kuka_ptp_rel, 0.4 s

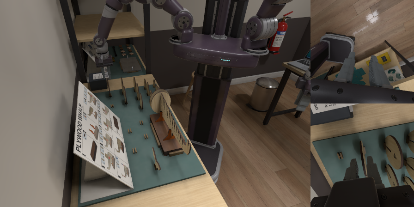R joints 64 47 23 81 -1 29 78, 254 -582 146, -1 0 -100, -63 78 1, 22. L joints 43 17 29 114 2 20 -135, 286 398 230, 1 -1 -100, 100 0 1, 32. Torso joints 856. Base. Camera 1098 110 708, -74 -32 -59, -40 92 -1

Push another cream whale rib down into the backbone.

R: PTP_REL {A1 0.09, A2 1.94, A3 0.73, A4 -0.89, A5 -0.04, A6 -1.79, A7 -0.04}
L: PTP_REL {A1 0.05, A2 0.04, A3 0.00, A4 -0.04, A5 0.03, A6 0.01, A7 -0.08}
